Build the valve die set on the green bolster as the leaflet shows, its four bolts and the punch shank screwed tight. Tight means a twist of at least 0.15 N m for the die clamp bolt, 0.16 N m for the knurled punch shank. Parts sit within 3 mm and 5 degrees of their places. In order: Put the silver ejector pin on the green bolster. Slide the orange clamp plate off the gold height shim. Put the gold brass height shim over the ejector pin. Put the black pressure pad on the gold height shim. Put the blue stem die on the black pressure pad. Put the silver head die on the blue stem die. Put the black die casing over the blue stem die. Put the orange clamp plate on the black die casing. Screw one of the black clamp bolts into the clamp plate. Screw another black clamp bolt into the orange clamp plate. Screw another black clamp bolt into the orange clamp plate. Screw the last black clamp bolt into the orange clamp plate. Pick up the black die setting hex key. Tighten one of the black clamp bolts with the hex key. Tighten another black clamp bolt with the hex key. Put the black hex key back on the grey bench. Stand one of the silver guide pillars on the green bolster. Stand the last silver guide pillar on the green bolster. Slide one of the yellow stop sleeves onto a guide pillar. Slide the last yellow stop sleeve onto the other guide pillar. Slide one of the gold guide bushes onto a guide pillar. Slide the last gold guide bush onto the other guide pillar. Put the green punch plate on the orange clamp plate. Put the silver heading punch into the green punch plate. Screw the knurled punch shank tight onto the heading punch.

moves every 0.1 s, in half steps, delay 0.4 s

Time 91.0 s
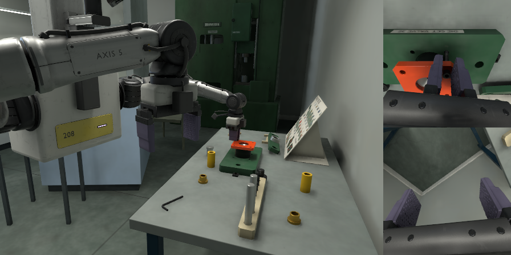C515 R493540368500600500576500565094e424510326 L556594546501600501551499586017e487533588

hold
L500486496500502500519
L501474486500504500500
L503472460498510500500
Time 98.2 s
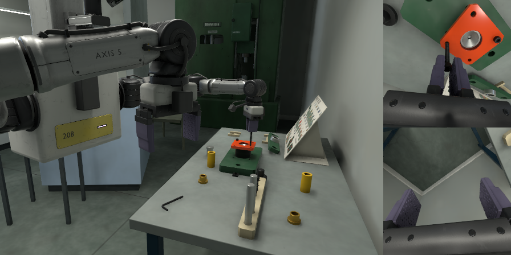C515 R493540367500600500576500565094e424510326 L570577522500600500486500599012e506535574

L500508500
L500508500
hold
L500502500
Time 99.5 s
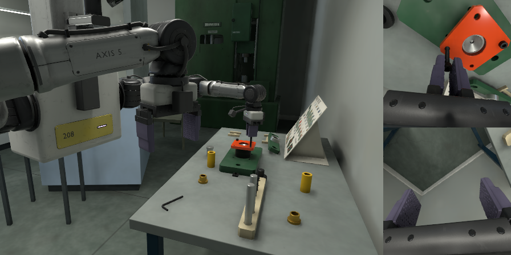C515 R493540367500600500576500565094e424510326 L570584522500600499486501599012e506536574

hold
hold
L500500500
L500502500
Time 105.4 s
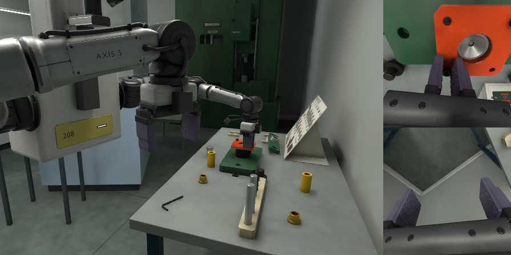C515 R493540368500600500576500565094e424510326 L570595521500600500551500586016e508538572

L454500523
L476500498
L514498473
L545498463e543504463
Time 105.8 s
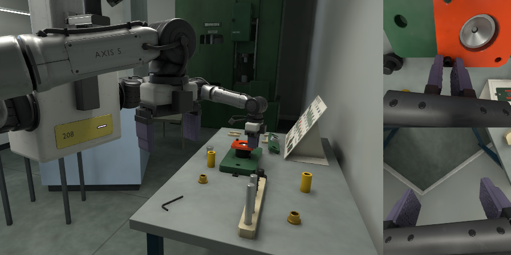C515 R493540367500600500576500565094e424510326 L571595522500600499552501585016e508538572

L546500477e534500468
L528500498
L497502512
L473500514
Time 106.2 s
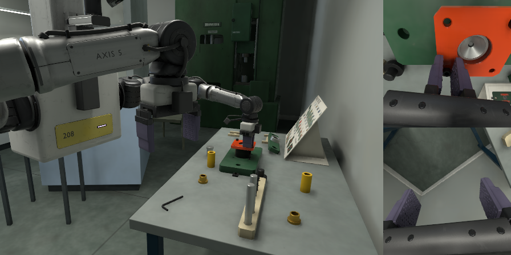C515 R493541368500600500576500565094e424510326 L570595522500600501551500586016e507538572

L475500510
hold
hold
hold
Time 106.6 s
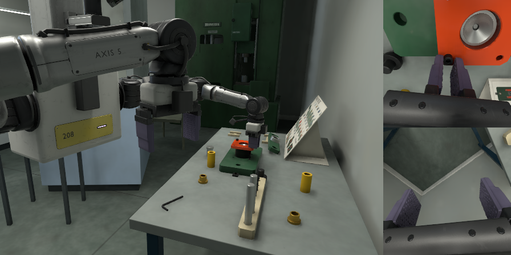C515 R493540367500600500576500565094e424510326 L572595521500600500552500585015e509538571

L504500506
L505500514
L493500518
L478500523
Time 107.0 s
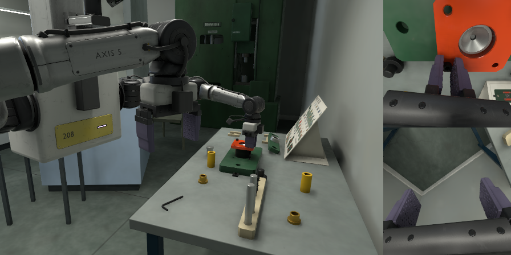C515 R493540367500600500576500565094e424510326 L570595522500600500552500585015e507537573

L475500512
L482500495
L514500473
L545500463
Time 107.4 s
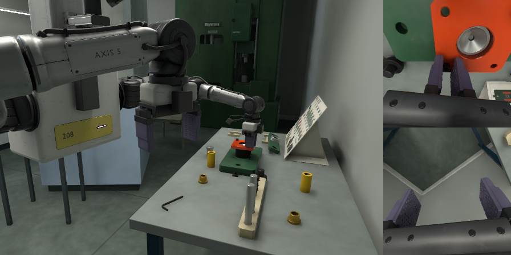C515 R493540367500600500576500565094e424510326 L569595523500600499552501585016e506537574

L546498477
L526498502
L484500527
L453500537
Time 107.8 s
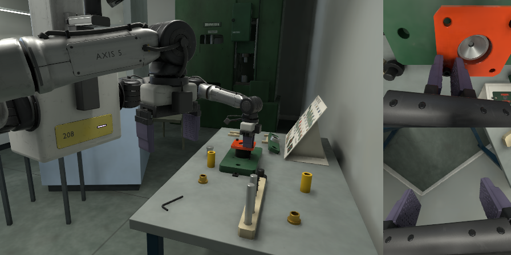C515 R493540368500600500576500565094e424510326 L570595521500600500551500586016e508538572

L454500525
L476502498
L516502473
L547500463
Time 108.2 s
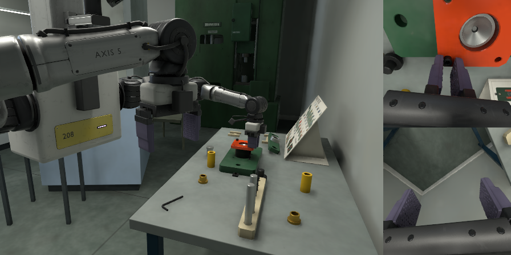C515 R493540367500600500576500565094e424510326 L571594522500600499552501585016e508538572

L546500475
L524498502
L486498527
L455500537
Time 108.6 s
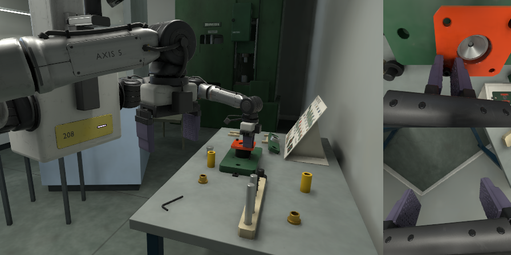C515 R493540368500600500576500565094e424510326 L570595521500600500551500586016e508538572

L454500525
L474502498
L514502473
L547500463
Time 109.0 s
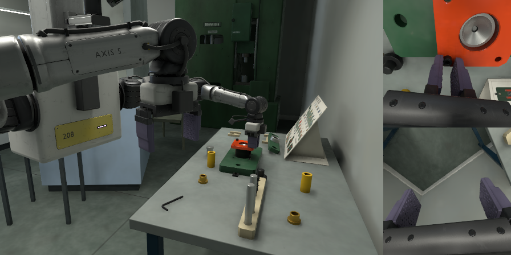C515 R493540366500600500576500565094e424510326 L570594522500600499552501585016e506538574

L546500477
L524498502
L484500527
L455500537
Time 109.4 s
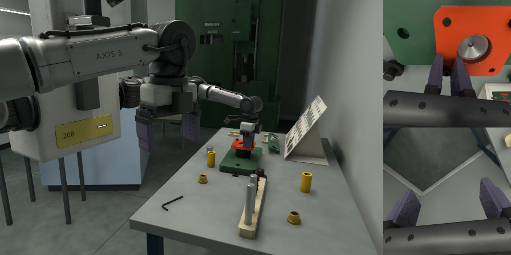C515 R493540368500600500576500565094e424510326 L570595521500600500551500586016e508538572

L454500525
L474500498
L512500475
L545500463e543502463
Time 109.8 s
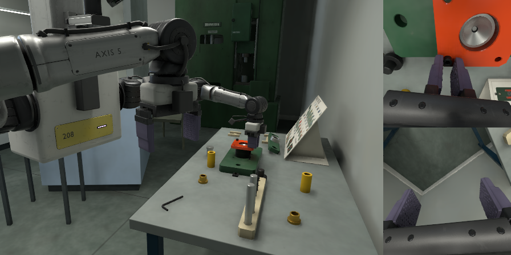C515 R493540367500600500576500565094e424510326 L570594522500600499552501585016e506538574

L548500475
L528498500
L486500527
L453500539
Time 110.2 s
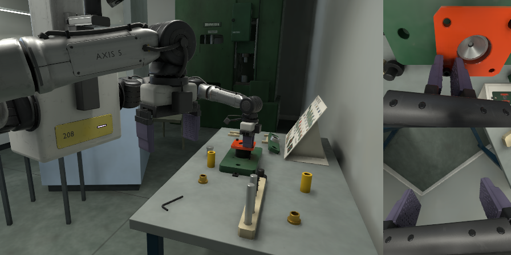C515 R493540368500600500576500565094e424510326 L568595522500600500551500586016e505538575

L452502525
L472502500
L501500482
L522498475
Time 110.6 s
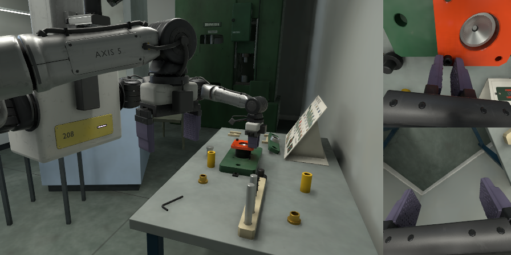C515 R493540366500600500576500565094e424510326 L571594522500600499552501585016e508537572

L523500484
L514500495
L506500500
hold
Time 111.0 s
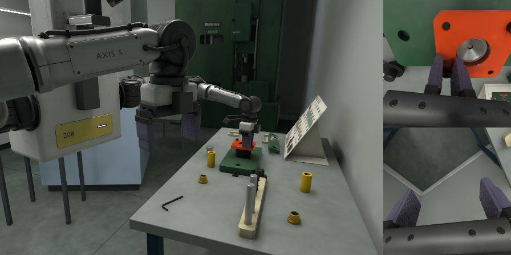C515 R493540368500600500576500565094e424510326 L568594523500600500551500586016e506537574

hold
hold
L498484494500502500520
L499470484500506500500
